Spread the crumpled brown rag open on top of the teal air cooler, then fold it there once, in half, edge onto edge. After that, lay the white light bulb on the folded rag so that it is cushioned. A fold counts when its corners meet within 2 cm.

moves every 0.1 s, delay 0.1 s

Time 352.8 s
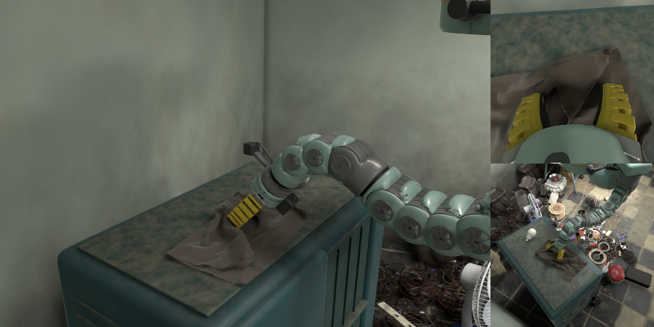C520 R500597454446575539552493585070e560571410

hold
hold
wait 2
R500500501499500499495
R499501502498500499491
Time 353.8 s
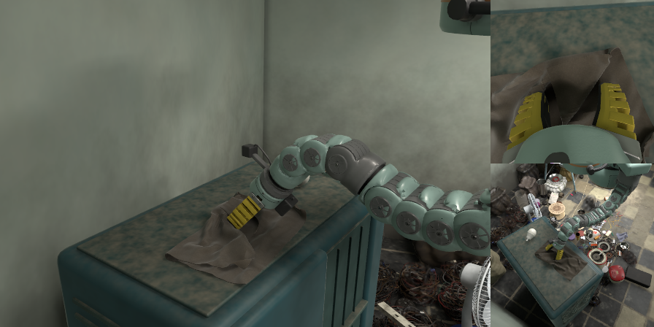C520 R500598455447576537551494586063e559570411

R502499503
R503500502500500500489
R503500502
R502499503500500500490
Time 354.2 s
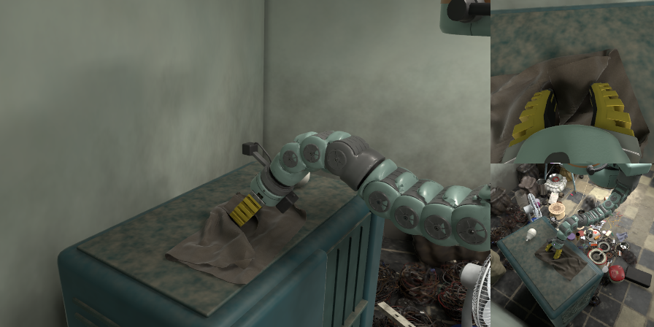C520 R501597457447577536550494586047e559569412

R502499503
R503500503
hold
hold
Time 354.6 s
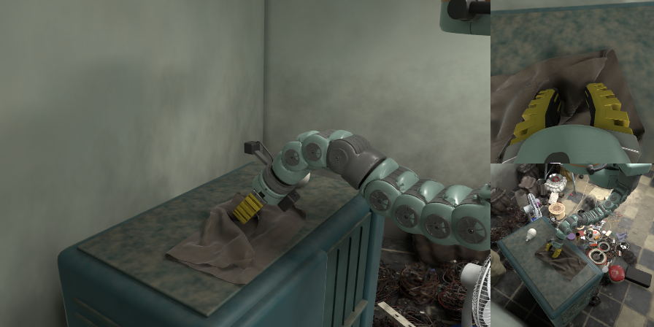C520 R502597458447577536550494586038e560569413

R500500500500500500497
hold
R500500500
hold
hold
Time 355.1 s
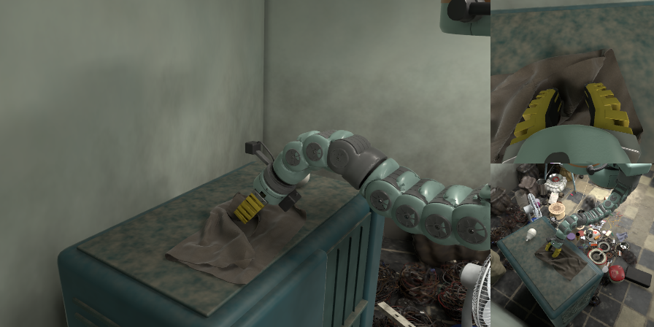C520 R502597458447577536551494586037e560569413

R503500502499501500500
R506500504499502500500
R508500505499503499500
R508501504499503499503
R507501504500503499500
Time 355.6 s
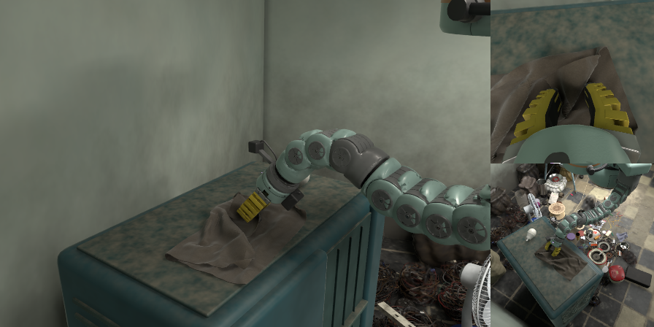C520 R504597460449577537553495585037e561569414

R508501504500503499500
R507500504499503499500
R507500505499503499500
R504500503
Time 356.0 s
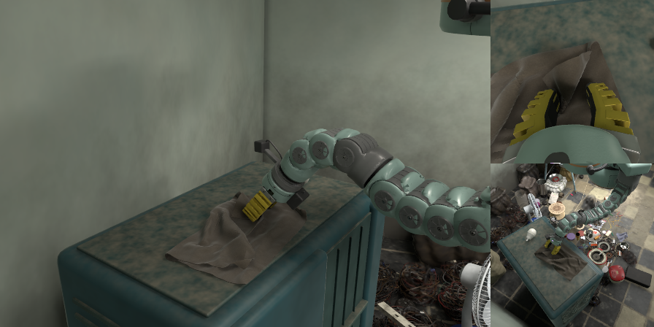C520 R508597461451578538557495582041e562569415

hold
hold
hold
hold
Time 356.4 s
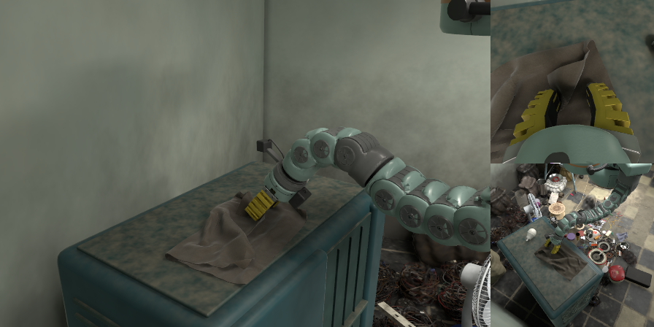C520 R509597462452579539558495582041e563569415

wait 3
R497496499501500501507
R494492499502500502517
R491493499502499503500
R489496501502498503527
R488499502501497502500
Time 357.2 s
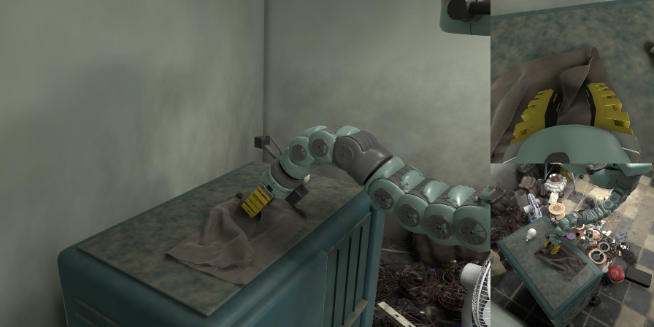C520 R506595462450577540557494582042e562568414

R488500502501497501527
R487501503502497502500
R487502503502497502513
R489502504501498502500
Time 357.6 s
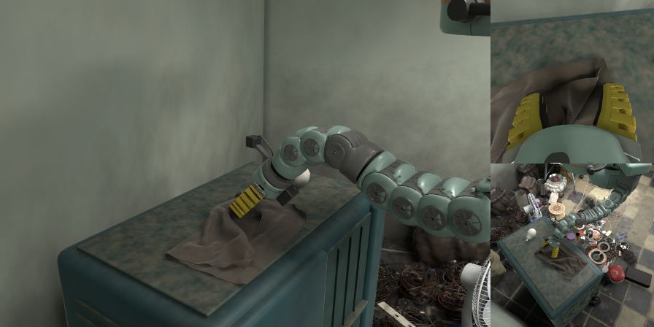C520 R500595463446574539553494584078e558565415

R492504504
R494505505
R495506506500500500496
R498505506
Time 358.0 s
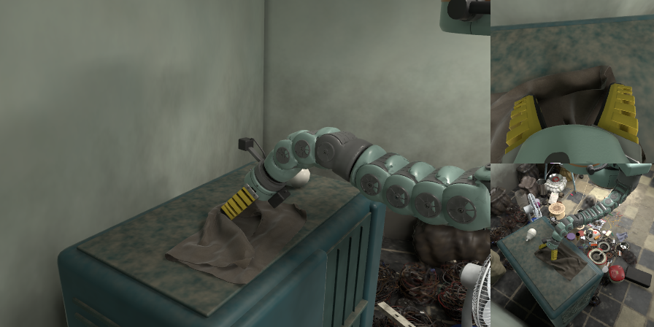C520 R497597465444573539552494585080e556563416

R502503505500501500490
R506502504500502499500
R509500503499502499490
R511499503499502499500
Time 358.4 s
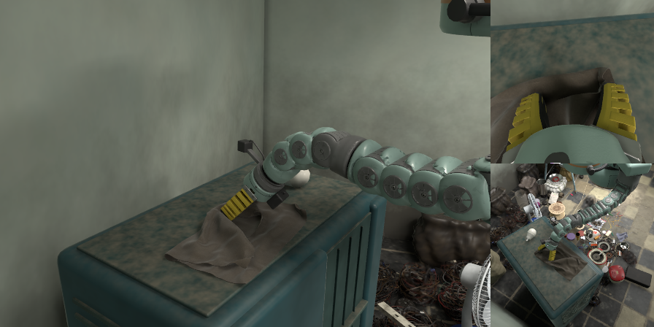C520 R497598467445574540553494584072e556561417

R511500504499502498490
R510500503499502498500
R510500503499502499490
R511501503499502499500
